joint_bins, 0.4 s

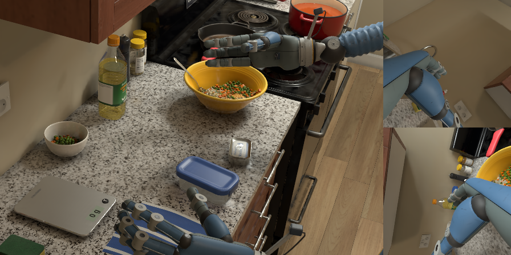R joints 143 83 20 118 -38 15 61, 724 -420 301, 60 79 10, 75 -52 -41, 154, tips 26 -17 196, 37 167 198, 7 168 200, -22 168 194. L joints 65 57 73 133 -52 97 10, 629 249 242, 87 -48 15, -44 -87 -23, 154, tips 26 17 196, 37 -167 199, 7 -168 200, -22 -169 194. Torso joints 327. Camera 253 1221 1121, 27 -79 -55, -92 -37 9

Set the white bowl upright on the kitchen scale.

101 61 139 128 199 179 87 255 128 128 128 128 128 128 128 128 128 128 128 128 128 128 128 128 128 128 128 255 128 128 128 128 128 128 128 128 128 128 128 128 128
